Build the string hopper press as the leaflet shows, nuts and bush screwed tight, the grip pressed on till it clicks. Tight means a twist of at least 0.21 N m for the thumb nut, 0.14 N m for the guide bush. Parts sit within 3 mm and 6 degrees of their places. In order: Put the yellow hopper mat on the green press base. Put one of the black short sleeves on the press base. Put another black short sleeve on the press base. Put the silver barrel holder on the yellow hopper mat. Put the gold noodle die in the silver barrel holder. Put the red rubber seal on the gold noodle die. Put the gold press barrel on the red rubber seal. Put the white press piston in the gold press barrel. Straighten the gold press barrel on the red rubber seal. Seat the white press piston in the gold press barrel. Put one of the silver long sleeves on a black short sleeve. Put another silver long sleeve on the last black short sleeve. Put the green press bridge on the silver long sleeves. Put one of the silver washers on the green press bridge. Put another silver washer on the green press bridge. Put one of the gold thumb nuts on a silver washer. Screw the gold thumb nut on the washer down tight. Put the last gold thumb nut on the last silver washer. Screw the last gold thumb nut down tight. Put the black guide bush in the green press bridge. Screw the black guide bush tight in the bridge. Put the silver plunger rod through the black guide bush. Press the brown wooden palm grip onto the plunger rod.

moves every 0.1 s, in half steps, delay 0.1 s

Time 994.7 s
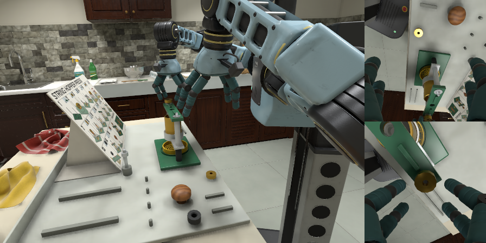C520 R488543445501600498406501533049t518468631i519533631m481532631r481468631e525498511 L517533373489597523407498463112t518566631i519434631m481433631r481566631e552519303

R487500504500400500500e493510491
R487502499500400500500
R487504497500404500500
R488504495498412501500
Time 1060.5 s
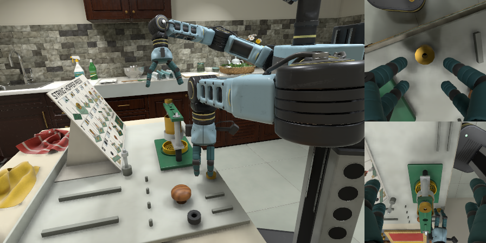C520 R482533462505597477598500520112t518434631i519566631m481566631r481434631e545495513 L514582382499600499487499401045t518531631i519469631m481469631r481531631e542517311

L502524501
L502522501
L502516501
L502510501
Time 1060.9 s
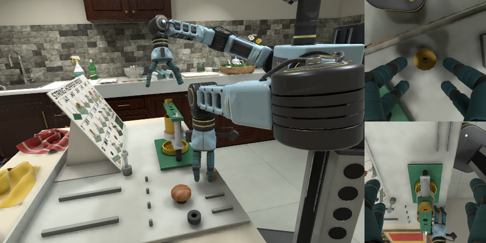C520 R482533462505597477598500520112t518434631i519566631m481566631r481434631e545495513 L514585382499600499487499401045t518531631i519469631m481469631r481531631e541518311

hold
hold
hold
Lt500495500i500505500m500505500r500495500
hold
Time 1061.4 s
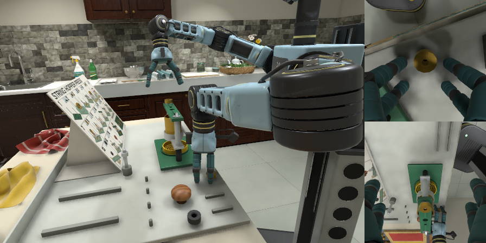C520 R482533462505597477598500520112t518434631i519566631m481566631r481434631e545495513 L514586382499600499487499401045t518531631i519469631m481469631r481531631e541518311

Lt500495500i500505500m500505500r500495500
Lt500495500i500505500m500505500r500495500
Lt500495500i500505500m500505500r500495500
Lt500495500i500505500m500505500r500495500
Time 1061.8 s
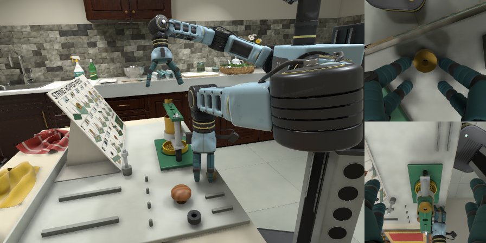C520 R482533462505597477598500520112t518434631i519566631m481566631r481434631e545495513 L514586382499600499487499401032t518524631i519475631m481475631r481525631e541518311

Lt500495500i500505500m500505500r500495500
Lt500495500i500505500m500505500r500495500
Lt500501500i500501500m500505500r500495500
Lt500501500m500505500r500495500
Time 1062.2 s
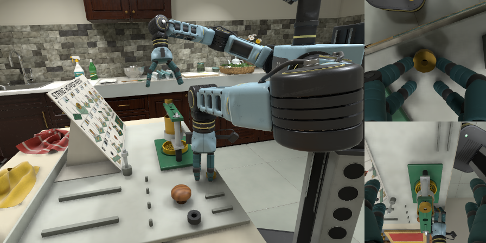C520 R482533462505597477598500520112t518434631i519566631m481566631r481434631e545495513 L514586382499600499487499401026t518520632i519478632m481481631r481519631e541518311

Lm500505500r500495500
Lm500505500r500495500
Lm500505500r500495500
Lm500505500r500495500
